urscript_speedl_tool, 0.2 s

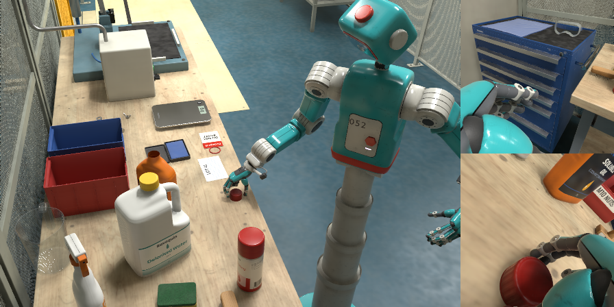R 24 972 1097, -4 98 -22, -99 -7 -14, 44, tips 10 4 82, 15 58 83, 4 58 82, -7 27 44, -14 26 40. L 474 783 774, -77 57 29, 36 0 93, 63, tips 10 8 81, 14 -70 82, 3 -70 83, -8 -70 80, -19 -69 68. Camera 988, 0 60 80, 100 0 0

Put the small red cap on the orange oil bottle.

speedl(in_tool([0.000, 0.000, 0.000, 0.00, 0.00, 0.00]), a=5) # right
rq_move(110) # right
set_thumb([0.000, 0.015, 0.000]) # right
set_index([0.000, -0.017, 0.000]) # right
set_middle([0.000, -0.016, 0.000]) # right
set_ring([0.000, 0.000, 0.000]) # right
set_little([0.000, 0.000, 0.000]) # right
speedl(in_tool([0.000, 0.000, 0.000, 0.00, 0.00, 0.00]), a=5) # left
rq_move(0) # left
set_thumb([0.000, 0.000, 0.000]) # left
set_index([0.000, 0.000, 0.000]) # left
set_middle([0.000, 0.000, 0.000]) # left
set_ring([0.000, 0.000, 0.000]) # left
set_little([0.000, 0.000, 0.000]) # left
